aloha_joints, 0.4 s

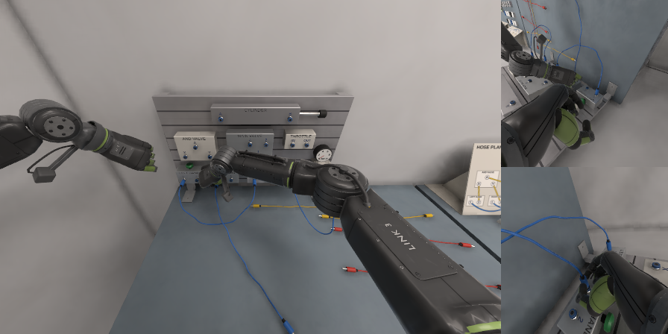R joints 86 -3 -94 60 72 -49 -38, 604 135 980, 59 -19 -79, -4 97 -26, 3, tips 18 34 106, 19 58 108, 6 45 63, -10 43 56, -22 42 51. L joints 117 70 -103 105 97 -62 -84, 531 339 1143, 73 30 -61, 6 87 50, 13, tips 17 -27 107, 17 -67 108, 6 -43 74, -10 -41 66, -21 -39 60. Torso joints 461. Base. Head 0 37. Camera 111 3 1444, 80 0 -61, 0 -100 0
[2.042, 1.222, -1.796, 1.831, 1.687, -1.087, -1.469, 0.14, 0.017, -0.027, 0.107, 0.017, -0.067, 0.108, 0.006, -0.043, 0.074, -0.010, -0.041, 0.066, -0.021, -0.039, 0.060, 1.503, -0.055, -1.635, 1.051, 1.263, -0.858, -0.668, 0.03, 0.018, 0.034, 0.106, 0.019, 0.058, 0.108, 0.006, 0.045, 0.063, -0.010, 0.043, 0.056, -0.022, 0.042, 0.051, 0.461, 0.000, 0.000, 0.000, -0.001, 0.648]

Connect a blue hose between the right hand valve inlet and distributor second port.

[2.043, 1.222, -1.796, 1.831, 1.687, -1.087, -1.469, 0.14, 0.017, -0.027, 0.106, 0.017, -0.067, 0.108, 0.006, -0.043, 0.075, -0.010, -0.040, 0.065, -0.021, -0.039, 0.060, 1.501, -0.056, -1.632, 1.039, 1.270, -0.857, -0.682, 0.00, 0.018, 0.042, 0.102, 0.020, 0.050, 0.104, 0.006, 0.045, 0.063, -0.010, 0.043, 0.056, -0.021, 0.042, 0.051, 0.461, 0.000, 0.000, 0.000, -0.001, 0.648]
